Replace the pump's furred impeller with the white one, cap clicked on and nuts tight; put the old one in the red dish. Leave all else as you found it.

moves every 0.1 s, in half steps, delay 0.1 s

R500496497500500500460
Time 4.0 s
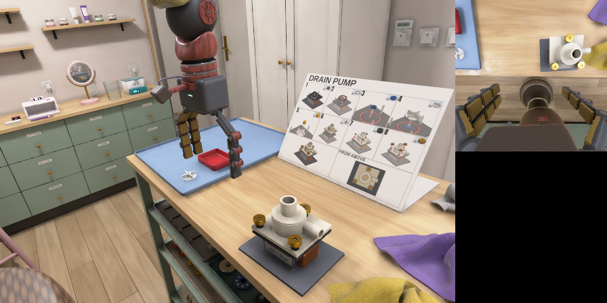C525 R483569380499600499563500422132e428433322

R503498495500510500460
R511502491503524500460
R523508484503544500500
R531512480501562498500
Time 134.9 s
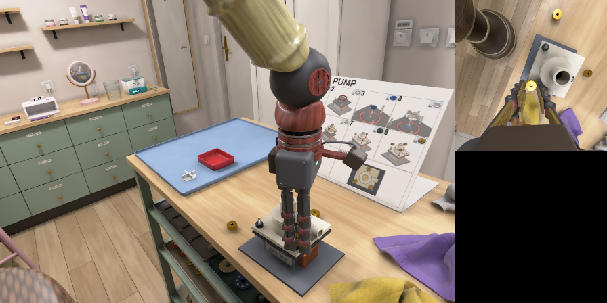C525 R520593352500600500541500591028e455447321

hold
R498496499500500500500
hold
hold
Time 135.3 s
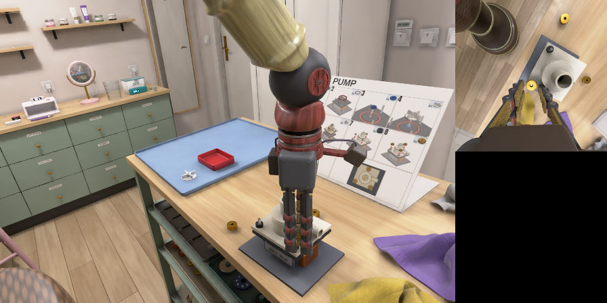C525 R520593352500600500534500594032e455447321

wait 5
R497496498
hold
hold
hold
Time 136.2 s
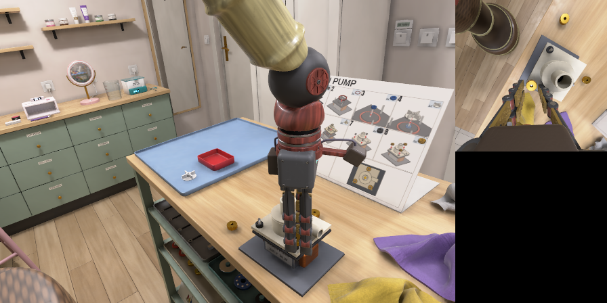C525 R520593352500600500534500594032e455447321

R498496496500548500500
R496496492500598500500
R491496491502626501500
R489498492502628501500
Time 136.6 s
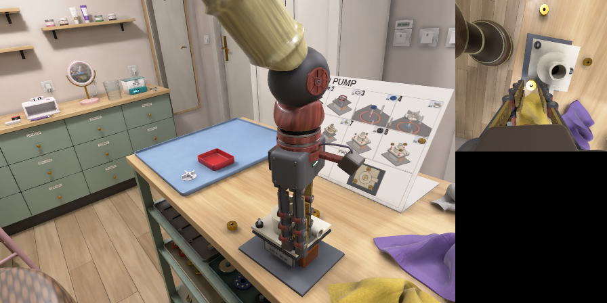C525 R520593351500600500570500571032e455447320

R487498494500628500500
R488498496500626500500
R487498501500626500500
R489498502502622501486
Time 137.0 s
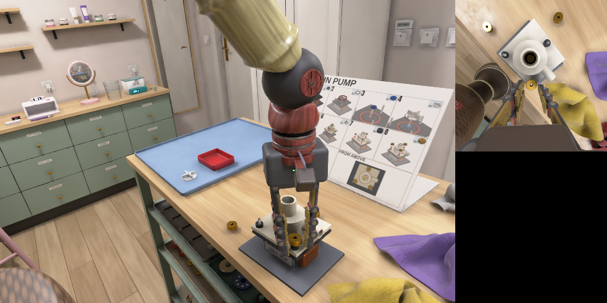C525 R518593350500600500600500490032e453446320

R492496501502594501500
R496496499500552500500
R500496497500478500500
R505498496500414500500
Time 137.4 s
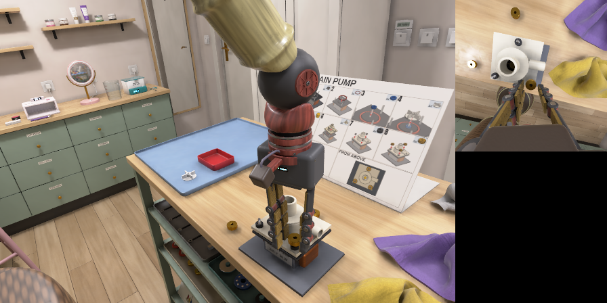C525 R516593351500600500580500441031e453446320

R508496496500380500500
R510496497498374499500
R509496501498372499493
R508496503500372497500
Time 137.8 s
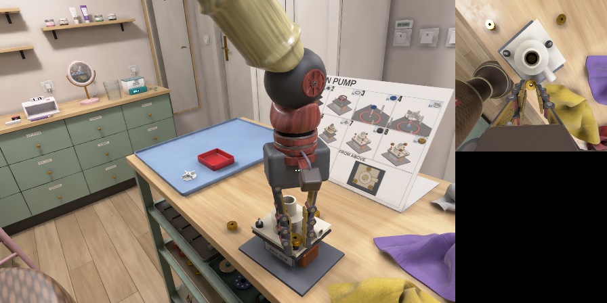C525 R518593350500600500598501518023e454446320

R507496505501372498500
R505498506500378497515
R501498506500406497510
R498498503501450498500
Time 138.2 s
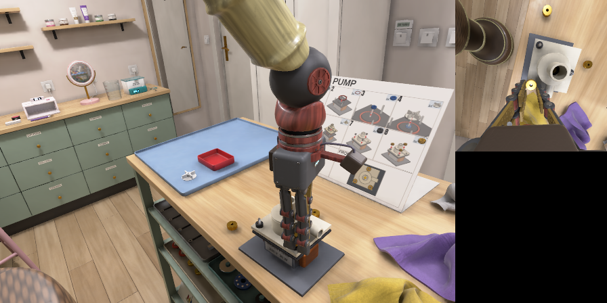C525 R520593351500600500558500581022e455447320

R495498497500522500500
R494496491500586500500
R491496491502620501500
R490496493503626500500
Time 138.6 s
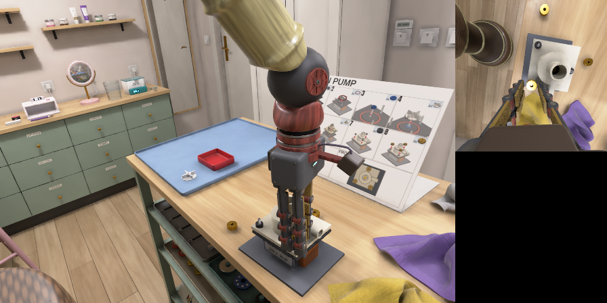C525 R520593351500600500570500571032e454447320

R489496495500626500500
R488498496500628500500
R488498499502628501500
R489498502502622501486
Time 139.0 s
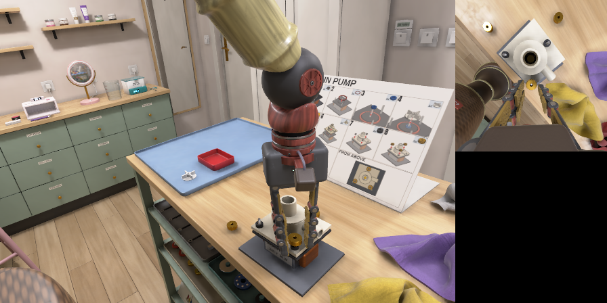C525 R518593350500600500599500490032e453446320

R492496501502592501500
R494496501500550500500
R500496497500478500500
R505496496500416500500
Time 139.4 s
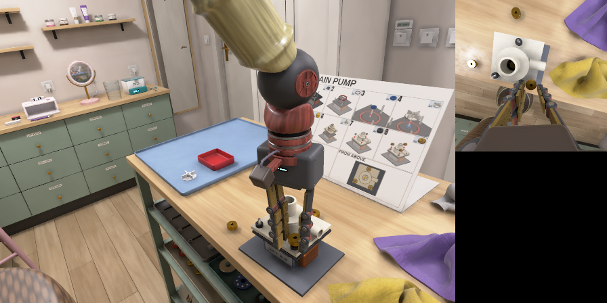C525 R516593351500600500581500441029e452446320

R508496496500380500500
R508496499498372499493
R509496501498372499500
R508496503498374499500
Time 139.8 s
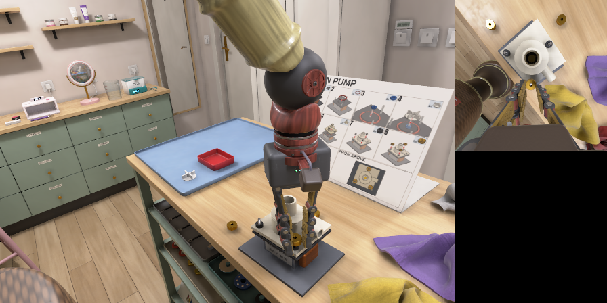C525 R519593350499600500598501518022e453446320

R505498506500374497500
R503498507500378497514
R501498506501406498510
R498498503500448500500
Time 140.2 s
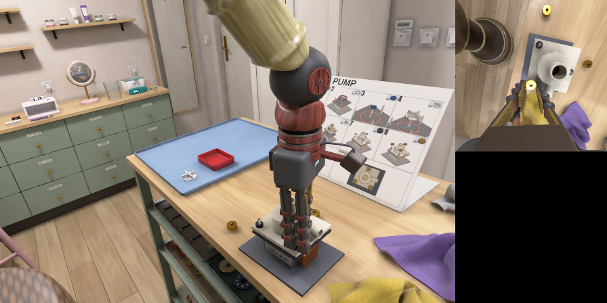C525 R520593352500600500551500586022e455447320

R494498498500522500500
R491496491501586498500
R492496490501620498500
R491496491503626500500
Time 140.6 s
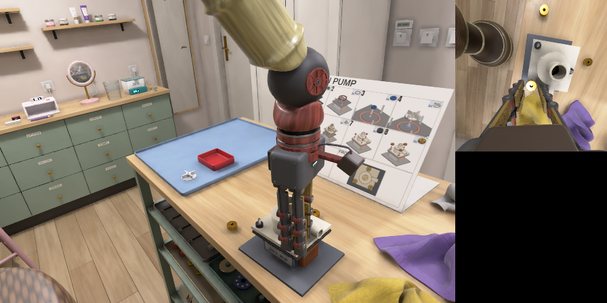C525 R520593351500600500570500571032e454447320

R489498495502626501500
R488498496502628501500
R487498501500628500500
R489496502500622500486
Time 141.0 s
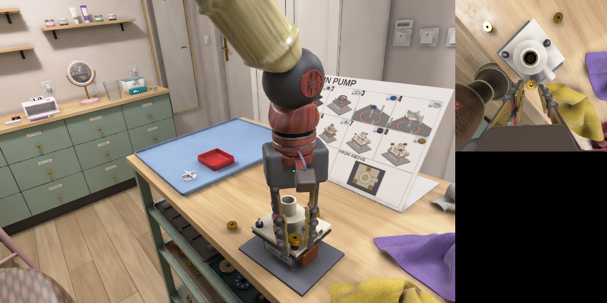C525 R518593350500600500599500490032e453446320

R490496503502592501500
R494496501502550501500
R500498497500478500500
R506496495500416500500
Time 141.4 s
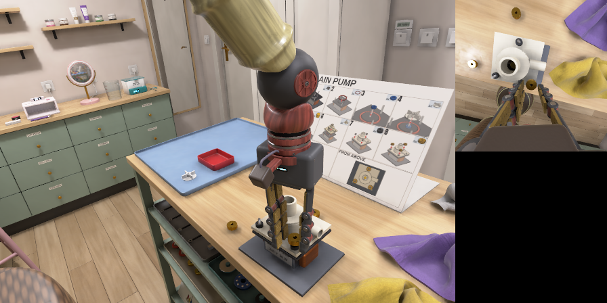C525 R516593351500600500581500441032e452446320

R509496494498382499500
R510496497498374499500
R509496501498372499493
R508496503498372499500
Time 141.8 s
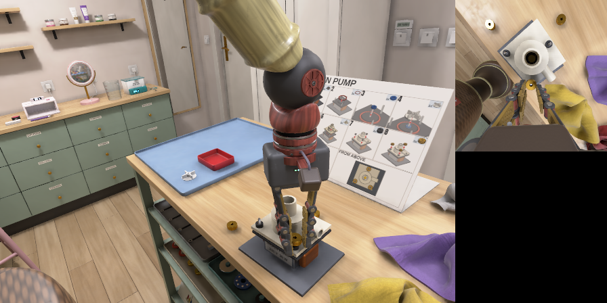C525 R519593350500600500598500518023e453446320

R505496506498372499500
R503496507498378499514
R501496506500406500510
R498496503500448500500
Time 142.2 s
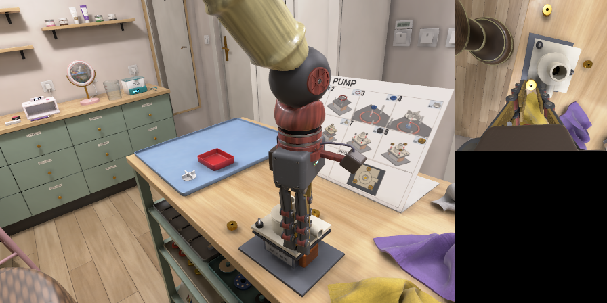C525 R520593352500600500551500586022e455447320

R495496497501522498500
R493496493501586498500
R491498491502620501500
R490498493502626501500
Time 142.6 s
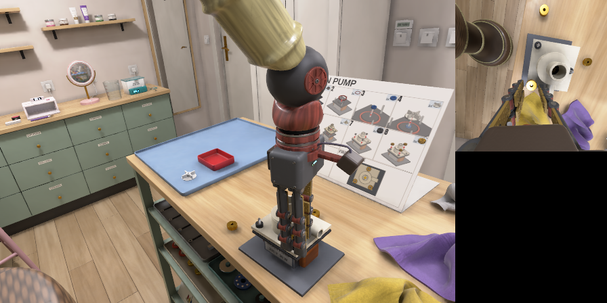C525 R520593351500600500570500571032e454447320

R489498495502628501500
R488498496500628500500
R488498499500628500500
R489496502502620501486
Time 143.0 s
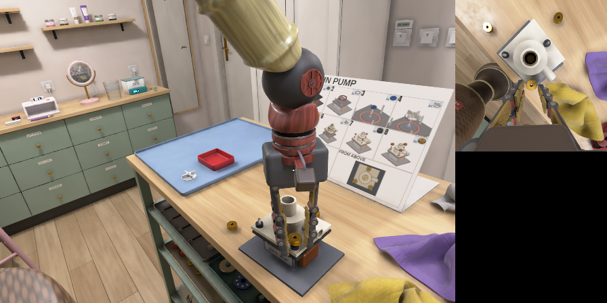C525 R518593350500600500599500490032e453446320

R492496501502592501500
R496496499500552500500
R500498497500480500500
R505496496500414500500
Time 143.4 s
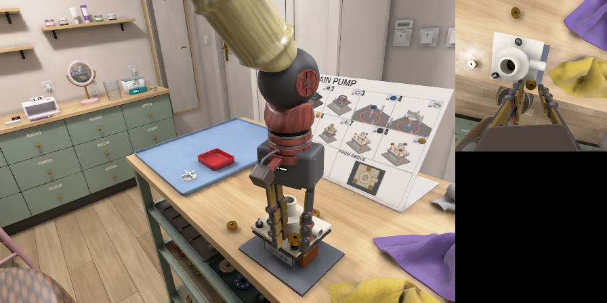C525 R516593351500600500581500441032e452446320

R508496496500380500500
R511496498498374499500
R509496501500372497492
R508496503500372497500
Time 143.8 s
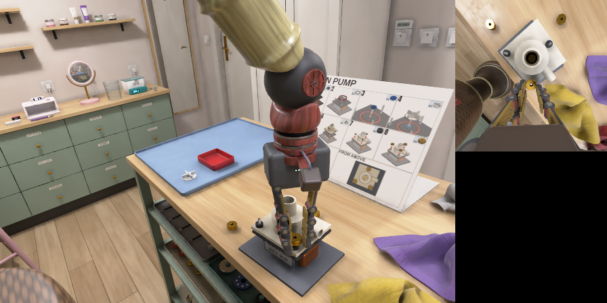C525 R518593350499600500598501518023e453446320

R505496506500372497500
R504496508498378499515
R501496506500406500510
R498496503500442500500
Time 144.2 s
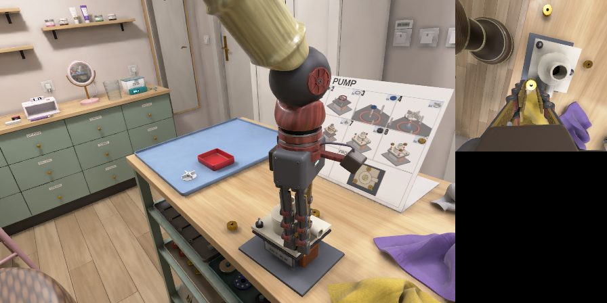C525 R520593351500600499551501586022e455447320

R496496502501472498500
hold
hold
R500498497
